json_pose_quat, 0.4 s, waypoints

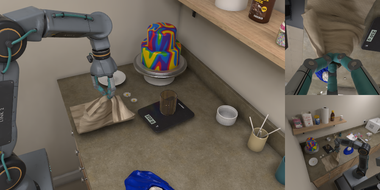R 448 155 230, 1 -14 -99, 97 -23 4, 0, tips 0 -4 148, 4 5 149, -11 6 147. Camera 253 -604 844, 32 71 -62, 92 -40 1
{"arm": {"position": [0.448, 0.155, 0.230], "rotation": [0.058, 0.783, 0.619, -0.039], "gripper": 0.000, "thumb": [0.000, -0.004, 0.148], "index": [0.004, 0.005, 0.149], "middle": [-0.011, 0.006, 0.147]}}

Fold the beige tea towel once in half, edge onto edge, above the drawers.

{"arm": {"position": [0.448, 0.140, 0.216], "rotation": [0.036, 0.664, 0.746, -0.035], "gripper": 0.040, "thumb": [0.000, 0.025, 0.128], "index": [-0.030, -0.017, 0.116], "middle": [0.021, -0.012, 0.120]}}
